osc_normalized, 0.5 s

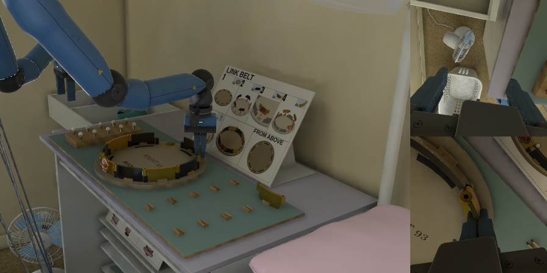R 613 -138 56, 0 0 -100, 81 -59 0, 7. L 418 467 123, 0 0 -100, 0 -100 0, 94. Base. Camera -216 -1350 648, 54 77 -34, 82 -57 2

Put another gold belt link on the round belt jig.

[0.001, 0.001, -0.029, 0.000, 0.000, 0.000, 1.00, 0.000, 0.000, 0.000, 0.000, 0.000, 0.000, -1.00, 0.000, 0.000, 0.000]
